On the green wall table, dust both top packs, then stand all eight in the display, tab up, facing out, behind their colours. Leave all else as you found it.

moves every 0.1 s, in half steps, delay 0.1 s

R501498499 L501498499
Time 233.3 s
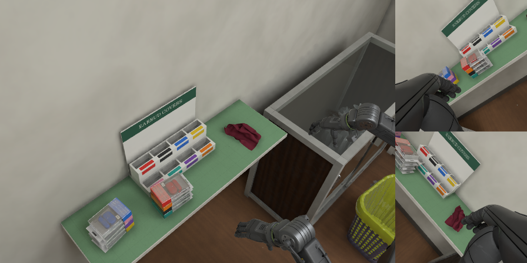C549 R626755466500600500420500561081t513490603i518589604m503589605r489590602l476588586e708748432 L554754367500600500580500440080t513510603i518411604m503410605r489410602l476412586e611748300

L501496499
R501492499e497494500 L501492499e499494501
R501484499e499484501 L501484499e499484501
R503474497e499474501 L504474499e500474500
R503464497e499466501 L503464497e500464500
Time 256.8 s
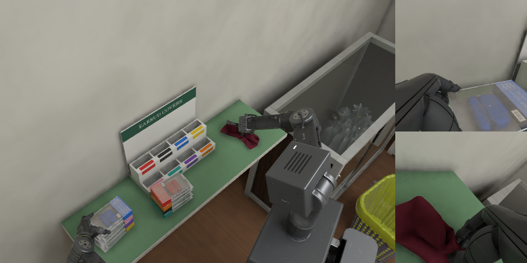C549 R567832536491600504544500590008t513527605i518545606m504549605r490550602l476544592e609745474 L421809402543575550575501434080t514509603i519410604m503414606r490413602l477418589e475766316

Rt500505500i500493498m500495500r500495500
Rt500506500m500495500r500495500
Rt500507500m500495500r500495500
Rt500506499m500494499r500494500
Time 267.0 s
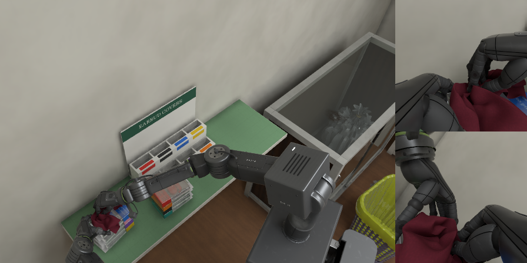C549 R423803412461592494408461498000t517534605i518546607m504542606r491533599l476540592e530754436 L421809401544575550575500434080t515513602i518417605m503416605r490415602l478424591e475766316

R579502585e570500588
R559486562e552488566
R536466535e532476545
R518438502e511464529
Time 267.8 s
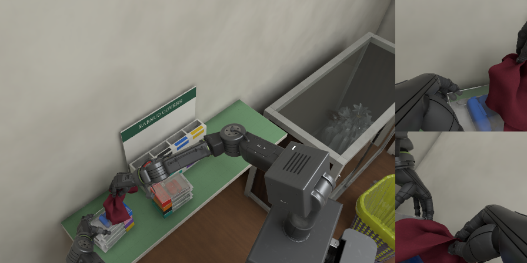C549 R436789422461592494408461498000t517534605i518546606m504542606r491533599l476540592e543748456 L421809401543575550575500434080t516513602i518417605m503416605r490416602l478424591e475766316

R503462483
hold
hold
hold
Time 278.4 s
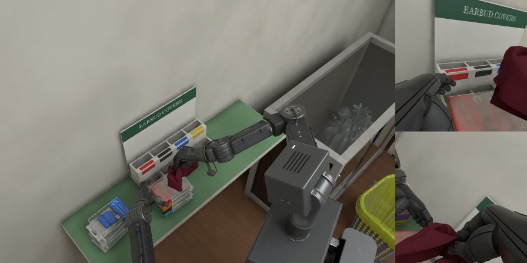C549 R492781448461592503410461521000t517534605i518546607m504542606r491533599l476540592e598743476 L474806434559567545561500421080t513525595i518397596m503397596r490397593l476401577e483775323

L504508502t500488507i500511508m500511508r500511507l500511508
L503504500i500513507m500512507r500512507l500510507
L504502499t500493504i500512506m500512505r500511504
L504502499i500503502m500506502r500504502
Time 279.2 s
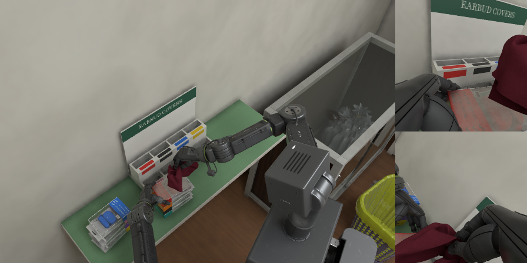C549 R492781448461592503410461521000t517534605i518546607m504542606r491533599l476540592e598743476 L475809435559567545560501420080t513515602i518408603m503413605r490413602l477417588e484776325

Lt500472505i499515504m500506501r500504501
hold
Lt499476504m500507501
L503504500r500506501
Lt498478503
hold
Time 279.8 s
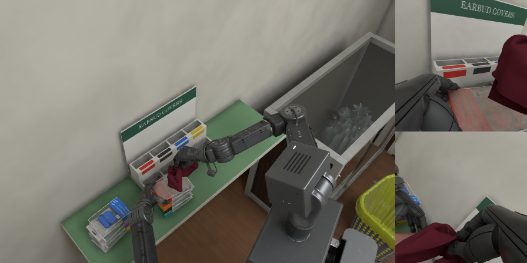C549 R492781448461592503410461521000t517534605i518546607m504542606r491533599l476540592e598743476 L475809435559567545560501420080t514510603i519411604m503413606r490413602l477418589e484776325

hold
R513526499
R525554501 Lt497479503m500508500
R534576501
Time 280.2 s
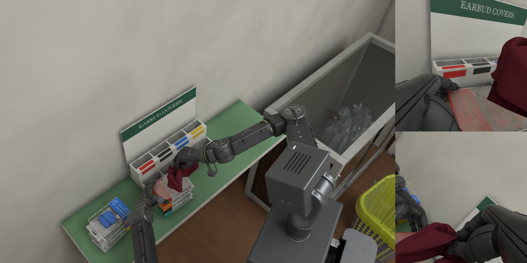C549 R493783448461592503410461521000t517534605i518546607m504542606r491533599l476540592e598743476 L475809435559567545560501420080t514509603i519410604m503413606r490413602l477418589e484776325

R537580501
R533572499501498499500
R527560499e511512495 Lt496480503r501507502
R513552496e499514496
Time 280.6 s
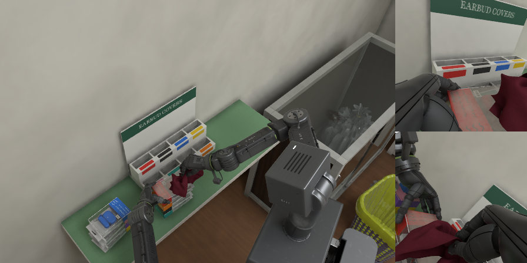C549 R499795449461592503410461521000t517534605i518546607m504542606r491533599l476540592e603746475 L475809435559567545560501420080t514510603i519410604m503413605r490413602l477418589e484776325

R497546497
R474534525
R454520547
R433508531
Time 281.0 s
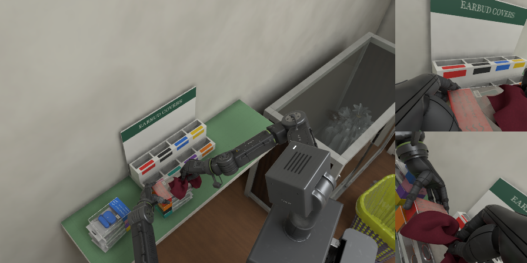C549 R497802450461592503410461520000t517534605i518546607m504542606r491533599l476540592e602749474 L475809435558567545560501420080t514510603i519411604m503413605r490413602l477418589e484776325

R421502490
R411502453e405536488
R405502433e396538481
R403500424e393536475 Lt497480503m502509501
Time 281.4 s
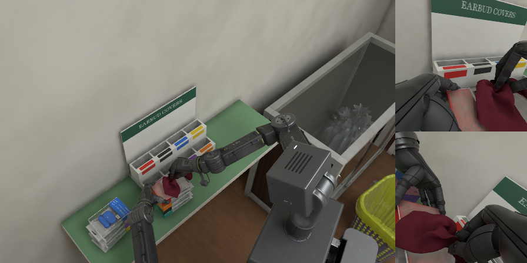C549 R485803450461592503410462520000t517534605i518546607m504542606r491534599l476540592e592752474 L474809435558568545561501421080t512510603i519411604m503413605r490412602l477418589e484776325

R414498422e400532471
R454498414 Lt501473504i499516504m501510501r500503501l500501500
R503498417
R535498433
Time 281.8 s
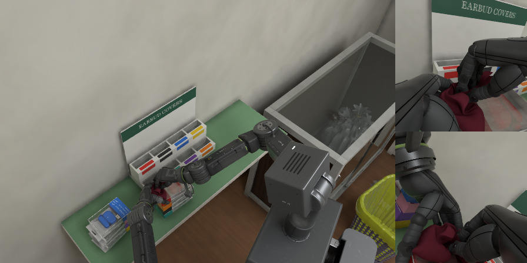C549 R473803438462592503410462520000t517534605i518546607m504542606r491534600l476540592e576757470 L474809435558567545561501420080t513510603i520411604m504413605r490412602l477419589e484776325

R549500461
R561500500 L506504500
R576502530
R585502549
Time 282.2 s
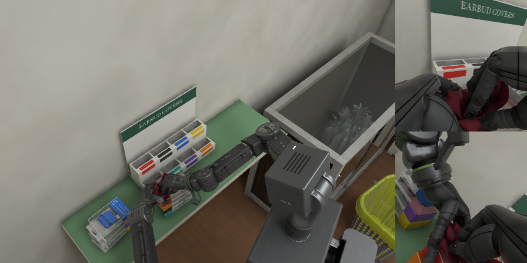C549 R481803433461592504410461520000t517534605i518546607m504543606r491534600l477540592e579760469 L475809435559567545560501420080t514510603i520411604m503413605r490412602l478421590e484776325

R591502557e598456525
R592502561e600450521
R584502558e590452513
R535504525e535480505
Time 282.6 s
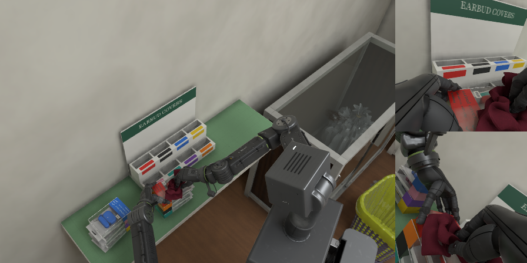C549 R495803442461592503410461520000t517534605i518546607m504543606r491534600l476540592e594754473 L475809435559567545560501420080t514510603i520411604m503413605r490412602l478421590e484776325

R478502485
R432502452
R411502439
R407502434
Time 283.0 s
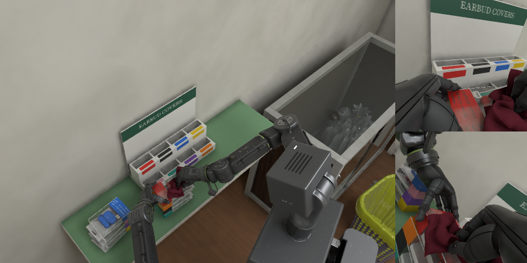C549 R492803440461592503410461520000t517534605i518546607m504543606r491534600l476540592e595753473 L475809435559567545560501420080t514509604i520411604m503413605r490412602l478421590e484776325

R412502437
R427502456e419524476
R442502483e442510483
R449502524e465494495
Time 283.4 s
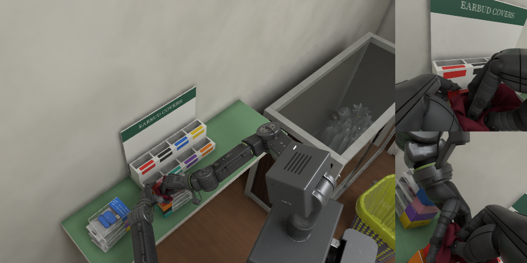C549 R478803432461592503410462520000t517534605i518546607m504543606r491534600l476540592e579760469 L475809435559567545560501420080t514509604i520411604m503413605r490412602l478421590e484776325

R456502556e483486502
R493502573e519480515
R538500577e557474523
R576500574e587470527
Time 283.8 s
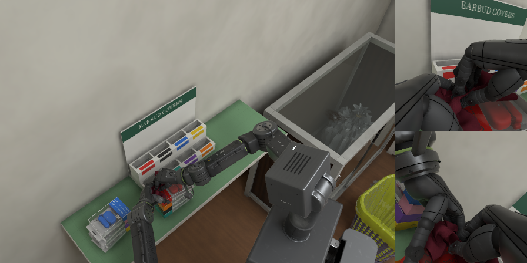C549 R473803440461592503410462520000t517534605i518546607m504542606r491534600l476540592e576758469 L475809435559567545560501420080t515509604i520411604m503413606r490412602l478420590e484776325

R593500571e601464525
R597500570e606460521
R592498567e599460514
R570484550e573460510
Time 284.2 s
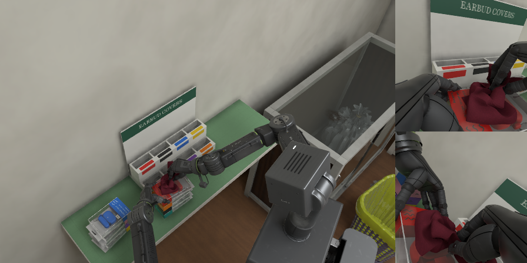C549 R488803451461592503410461520000t517534605i518546607m504542606r491534600l476540592e591753473 L475809435559567545560501420080t515509604i520411604m503413606r490412602l477420590e484776325

R540462528e544462508
R516434499e518464507
R502414479e505464509
R497404465e497468508
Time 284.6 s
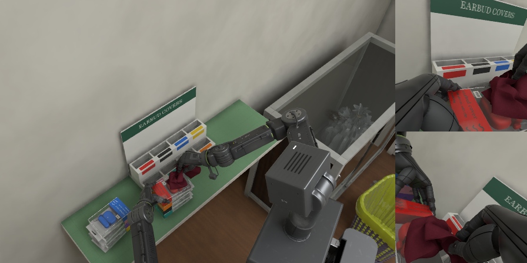C549 R495796456461592503410461520000t517534605i518546607m504542606r491534600l476540592e601746475 L475809435559567545560500420080t515509604i520411604m503413606r490412602l477420590e484776325

R497406462e490472507
R496434470e489478505
R498464483500500500500e491490503
hold
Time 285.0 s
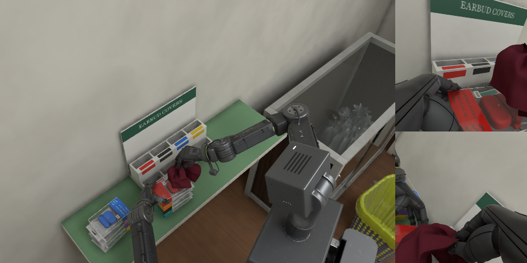C549 R494783450461592503410461521000t517534605i518546607m504542606r491534600l476540592e600741476 L475809435559567545560501420080t515509604i520411604m503413606r490412602l477420590e484776325

R500496497
hold
hold
hold
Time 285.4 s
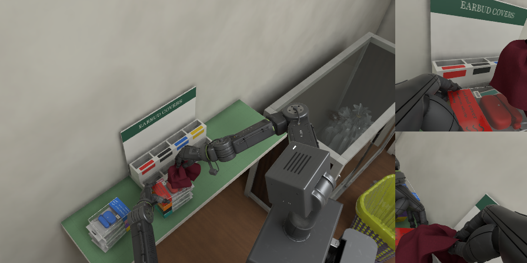C549 R494782450461592503410461521000t517534605i518546607m504542606r491534600l476540592e600741476 L475809435559567545560501420080t515509604i520411604m503413606r490412602l477420590e484776325

hold
hold
hold
hold
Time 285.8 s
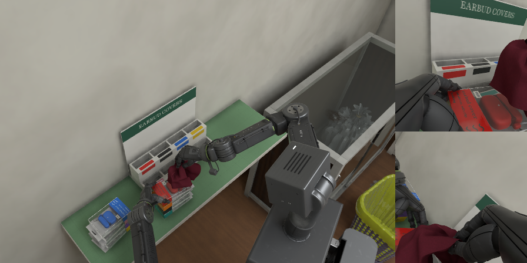C549 R494782450461592503410461521000t517534605i518546607m504542606r491534600l476540592e600741476 L475809435559567545560501420080t515509604i520411604m503413606r490412602l477420590e484776325

hold
hold
hold
hold
